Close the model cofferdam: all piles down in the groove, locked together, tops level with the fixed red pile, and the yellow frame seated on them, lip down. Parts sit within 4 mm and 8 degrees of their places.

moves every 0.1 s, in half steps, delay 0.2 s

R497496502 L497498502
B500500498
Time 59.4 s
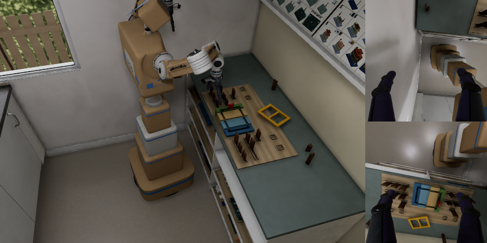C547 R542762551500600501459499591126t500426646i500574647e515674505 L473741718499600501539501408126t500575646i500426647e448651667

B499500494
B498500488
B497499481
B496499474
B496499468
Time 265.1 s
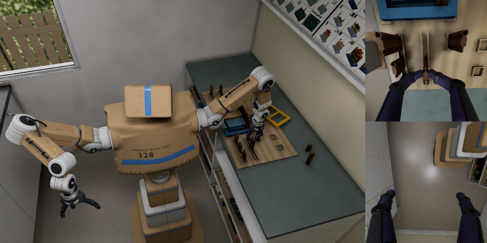C547 R387779383500600500596499527126t500426646i500574647e349688419 L604822517499600500597501525006t500511645i500489646e588698505

L498410504
L497408506500508500500
L496418514500516500500e456452473
L494444522498526501500
L495468531499532503500e494492482
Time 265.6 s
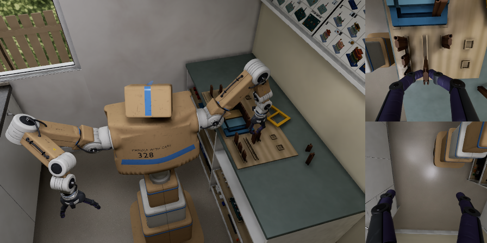C547 R387779382500600500596499527126t500426646i500574647e349688419 L604804517500600500597500523006t500511645i500489646e578684500

L496486533500534500500e510504482
L496494533500536500500e518510483
L495498531500536500500e520514491
L493498532500536500500
L494498534500536500500
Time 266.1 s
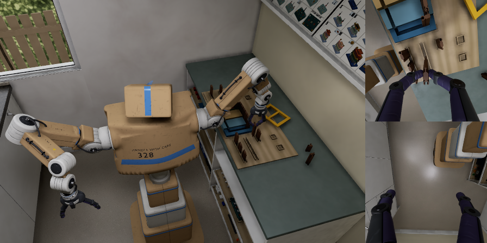C547 R387779383500600500596499527126t500426646i500574647e349688419 L603796523500600500600500496006t500511645i500489646e576681495

L493500532500536500500
L493498532500534500500
L495498531500536500500
L495500531500536500500
L496498533500536500500
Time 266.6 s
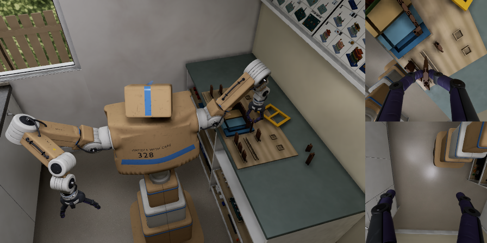C547 R387779383501600501596499527126t500426646i500574647e349688419 L601796532499600500592501460006t500511645i500489646e579684498

L493498532500536500500
L493498532500536500500
L495500531500534500500
L495500531500534500500
L492500530502536499500
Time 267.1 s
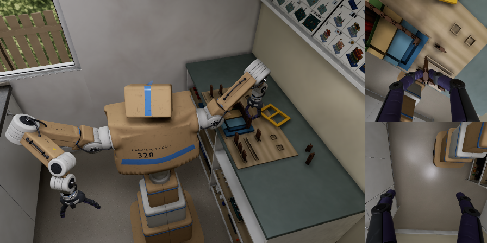C547 R387779383501600501596499527126t500426646i500574647e349688419 L600796539499600500576501435006t500511645i500489646e580686502

L492498530502536499500
L494498529500536500500
L495498531500534500500
L495498531500536500500
L494500529500534500500
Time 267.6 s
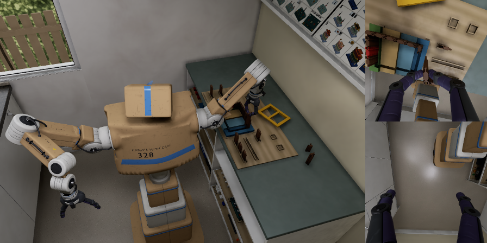C547 R387779383501600500596499527126t500426646i500574647e349688419 L598797546499600501551501414006t500511645i500489646e581689506

L496500525500528500500
L497498518500520500500
hold
hold
L498498501
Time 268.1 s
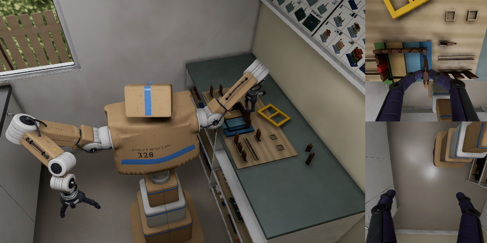C547 R387779383501600500596499527126t500426646i500574647e349688419 L597797553499600500526501403006t500511645i500489646e581692510

hold
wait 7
L498498504498500501500
hold
hold
L498500501
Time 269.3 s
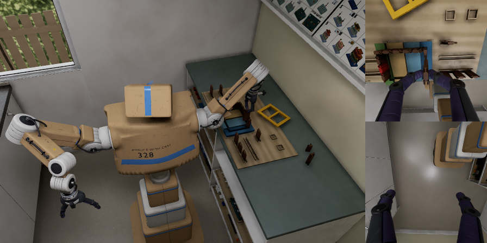C547 R387779383501600500596499527126t500426646i500574647e349688419 L597797554499600500525500403006t500511645i500489646e581692511

hold
L498500501
L498502501
L498504501
L498504501
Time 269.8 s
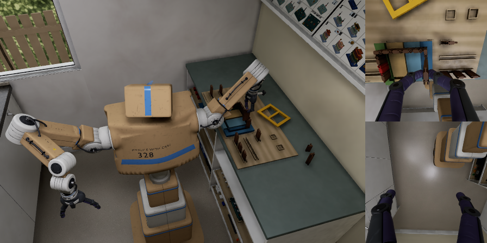C547 R387779383501600500596499527126t500426646i500574647e349688419 L597797554499600500525500403006t500511645i500489646e581693511

L498506501
L498508501
L498508501
L497508499
L497508499
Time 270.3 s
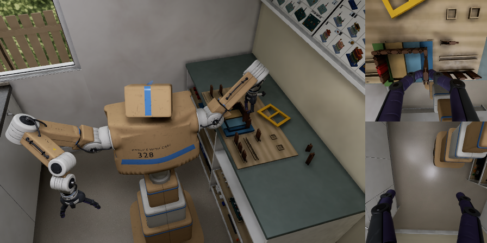C547 R387779383501600500596499527126t500426646i500574647e349688419 L597800554499600500525500403006t500511645i500489646e582694512

L498508501
L498510501
L498510501
L498508501
L498508501
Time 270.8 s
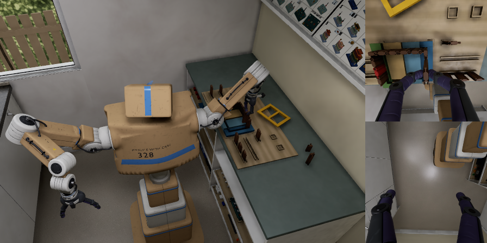C547 R387779383501600500596499527126t500426646i500574647e349688419 L597803554499600500525500403006t500511645i500489646e583696513

L499510498
L499510498
L500508500
L498508501
L498508501
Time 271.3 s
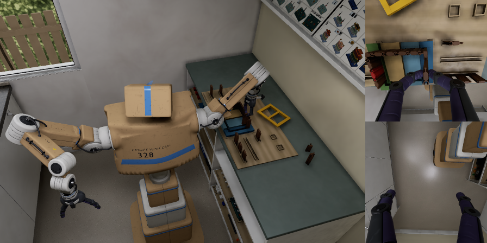C547 R387779383501600500596499527126t500426646i500574647e349688419 L597806554499600500525500403006t500511645i500489646e584698514

L498510501e498504508
L498510501
L498508501
L498508501
L499508498e497502506
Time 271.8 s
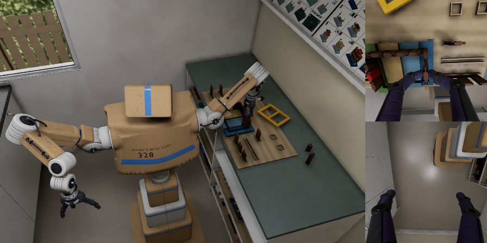C547 R387779383501600500596499527126t500426646i500574647e349688419 L597809554499600500525500403006t500511645i500489646e584699515

L497508499
L498508501
L498508501
L498510501e496504509
L498510501
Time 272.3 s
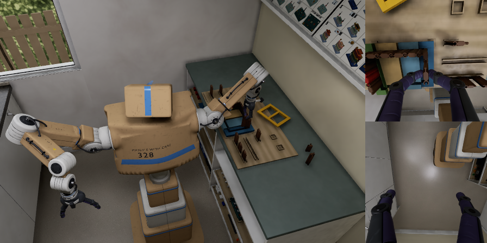C547 R387779383501600500596499527126t500426646i500574647e349688419 L597812554499600500525500403006t500511645i500489646e584701517

L498508501
L498508501e496502509
L497508499
L497508499
L497510499e498506508
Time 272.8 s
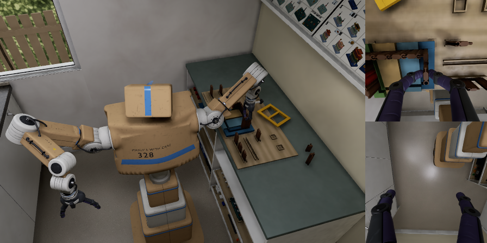C547 R387779383500600500596499527126t500426646i500574647e349688419 L597815554499600500525500403006t500511645i500489646e583702520

L498510501
L498508501
L500508500e496504509
L500508500
L498506501
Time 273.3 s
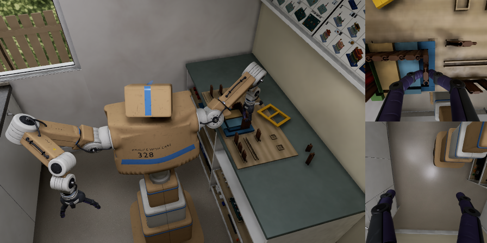C547 R387779383501600500596499527126t500426646i500574647e349688419 L597818554499600500525500403006t500511645i500489646e583703521

L498504501
L498500501e494500506
L498500501
L497500499
L497500499
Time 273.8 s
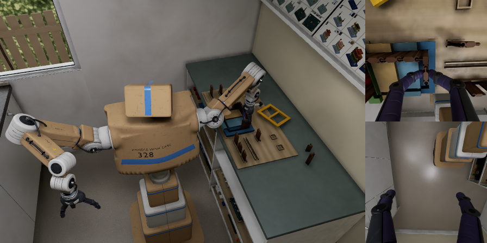C547 R387779383501600500596499527126t500426646i500574647e349688418 L597820554499600500525500403006t500511645i500489646e582704523

hold
L500500500
L500500500
hold
hold
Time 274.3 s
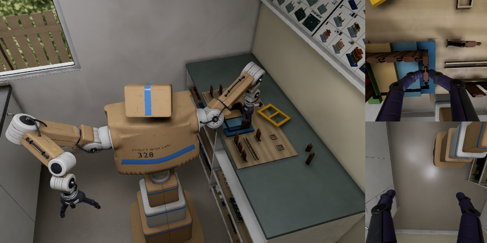C547 R387779383501600500596499527126t500426646i500574647e349688419 L597821554499600500525500403006t500511645i500489646e582705524

L497498499t500488495i500518492
Lt500498499i500503499
Lt500502500i500498500
Lt500504500i500497500
Lt500508500i500493500
Lt500509500i500492500
Lt500506500
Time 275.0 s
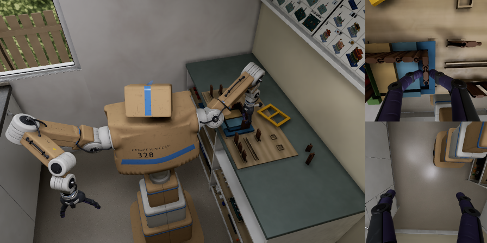C547 R387779383501600500596499527126t500426646i500574647e349688419 L597821554499600500525500403012t500514645i500486646e582705524

hold
hold
hold
L498494501t500500501
L498488501
L500480500
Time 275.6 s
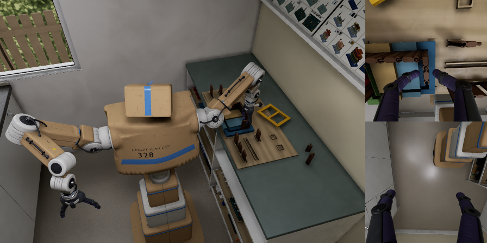C547 R387779383501600500596499527126t500426646i500574647e349688419 L597821554499600500525500403027t500522645i500478646e582705524

L500472500
L498466501
L497464499
L497468499
L498482501
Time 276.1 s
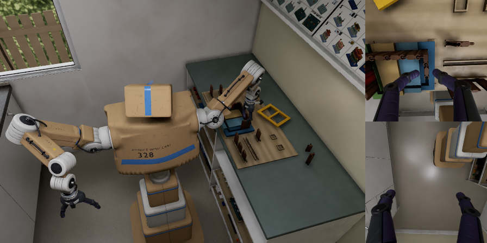C547 R387779383500600500596499527126t500426646i500574647e349688419 L597815554499600500525500403027t500522646i500478646e581701522

hold
hold
hold
B500506500
B501519500
B501533500
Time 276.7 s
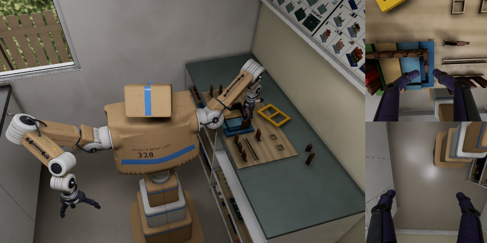C547 R387779383501600500596499527126t500426646i500574647e350688419 L597812554499600500525500403027t500522646i500478646e581698521

L510504501 B501543500
B501547500
B501543500
B500536500
B500522500
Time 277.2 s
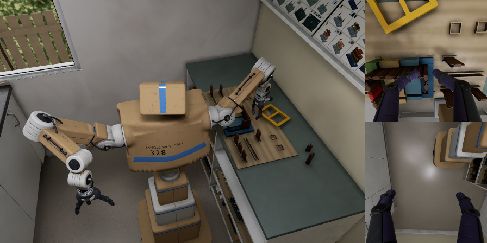C547 R404779387500600500596500527126t500426646i500574647e366687422 L614813558499600500525500403027t500522646i500478646e597699525

hold
hold
hold
hold
hold
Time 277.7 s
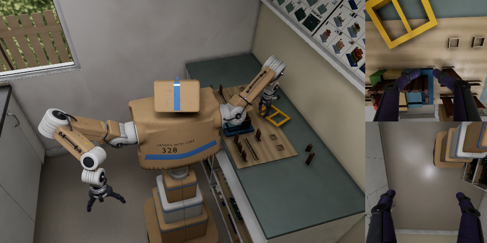C547 R413779389501600500596499527126t500426646i500574647e375688425 L623812560499600500525500403027t500522646i500478646e606698527

R501498502 L508498498500492500500t500503500i500498501
L513496490500482500500
L519496484498474501500i500498500
L525496483498468501500
L527498482498464501500
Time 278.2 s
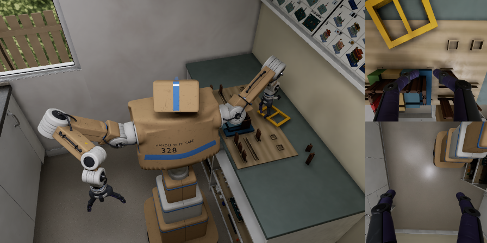C547 R413779389500600500596499527126t500426646i500574647e376688425 L626812559499600500533500406031t500524646i500477647e607698527

L528498481499464503500
L527498479499466503500
L527498479498464501500
L527498479498464501500
L527498479498464501500
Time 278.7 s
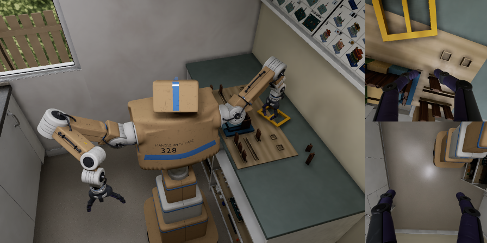C547 R413779389501600500596499527126t500426646i500574647e376688425 L633812554497600498558500419032t500525646i500476646e607699526

L527500479498464501500
L528498481500464500500
L528498481498464501500
L527498482498464501500
L526498480498466501500
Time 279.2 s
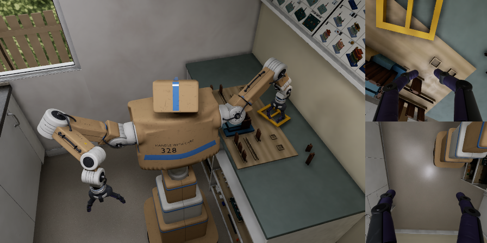C547 R413779389501600500596499527126t500426646i500574647e376688425 L641812549497600496582500443032t500525646i500476646e608700526

L526498480498466501500
L528498481497464499500
L528498481499464498500
L526498480500466500500
L526498480498464501500
